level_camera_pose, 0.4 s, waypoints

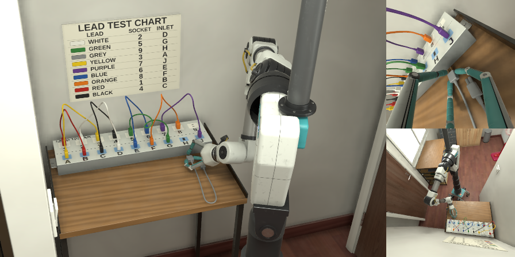R 31 1277 1709, -48 58 66, 34 82 -47, 25, tips 0 -16 199, 18 9 200, -18 9 200. Base. Camera 2116, 2 56 83, 100 -3 0
R508819677452558566534582453025t500500500i500500500m500500500 B500500500

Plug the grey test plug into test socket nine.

R508819677452558566534582453001t500512494i478489490m523488490
